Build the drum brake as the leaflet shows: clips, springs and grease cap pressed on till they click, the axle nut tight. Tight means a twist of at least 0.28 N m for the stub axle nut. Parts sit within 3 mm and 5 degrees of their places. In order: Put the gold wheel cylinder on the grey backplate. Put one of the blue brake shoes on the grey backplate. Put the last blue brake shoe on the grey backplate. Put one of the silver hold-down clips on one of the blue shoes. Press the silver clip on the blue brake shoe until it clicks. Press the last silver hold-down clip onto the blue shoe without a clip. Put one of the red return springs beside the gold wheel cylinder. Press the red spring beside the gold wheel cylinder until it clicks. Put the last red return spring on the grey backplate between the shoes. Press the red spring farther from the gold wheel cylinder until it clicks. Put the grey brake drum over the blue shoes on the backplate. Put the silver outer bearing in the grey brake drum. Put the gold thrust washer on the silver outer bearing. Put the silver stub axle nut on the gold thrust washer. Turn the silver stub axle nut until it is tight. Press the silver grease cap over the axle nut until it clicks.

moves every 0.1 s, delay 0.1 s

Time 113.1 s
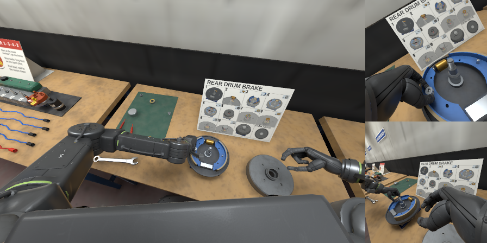C555 R590604282424564491489500599019t512523604i520555605m506555605r492533556l482533550e616546197 L514640310523597494474500403007t513475604i513447605m506462552r491464547l482464542e423588297 E497554

L500496500500500499500e501496503
L500493499
L499491499
L499491499i500499500m500501502r500500501l500501501
L499492499t500501500i500498500m500501505r500503503l501503503
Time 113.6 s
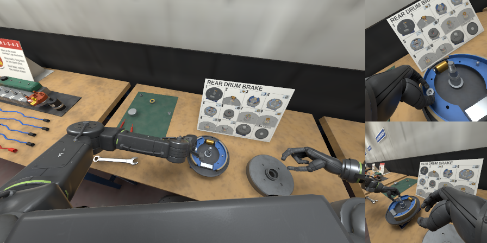C555 R590604282424564491489500599019t512523604i520555605m506555605r492533556l482533550e616546197 L515637310524597494474500403010t513476604i513446605m506462552r491464547l482464542e422587298 E497554

Lr500501504l500501503
Lm500500504r500502504l500500504
Lt500501500r500501505l500500504
Lm500500502
Lm500500502r500499503l501501502
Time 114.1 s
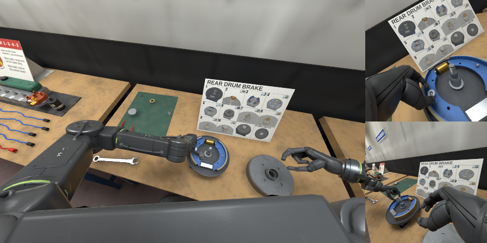C555 R590604282424564491489500599019t512523604i520555605m506555605r492533556l482533550e616546197 L515636310524597494474500403011t513477604i513444605m506463558r492467553l482466548e422586298 E497554

Lr500500501
Lt500496500i500505500m500500503r500500501l500500501
Ll500500501
Li500505500
Lt500497500i501505500
Lt500497500i501505500
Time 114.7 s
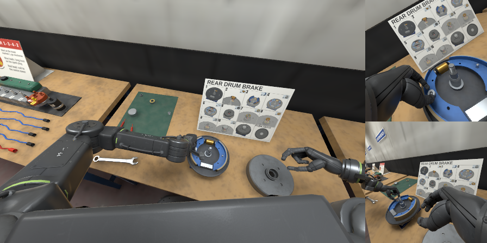C555 R590604282424564491489500599019t512523604i520555605m506555605r492533556l482533550e616546197 L515636310524597494474500403006t513474604i513448605m506463562r492466555l482467550e422586298 E497554

Lt500497500
Lt500497500i500502500
Lt500497500
Lt500497499i500505498
Lt500499500i500501500
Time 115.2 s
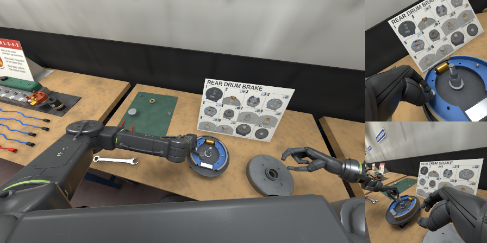C555 R590604282424564491489500599019t512523604i520555605m506555605r492533556l482533550e616546197 L515636310524597494474500403000t513470604i514453606m506463562r492466555l482467550e422586298 E497554

Lt500498499i501503499
Lt500493498i501507497m500500499r500500498l500500498
Lt501487495i502513494m500500497l501500498
Lr500500497l501500498
Li502511495m500500497l501500498
L499500499m500500497r500500498
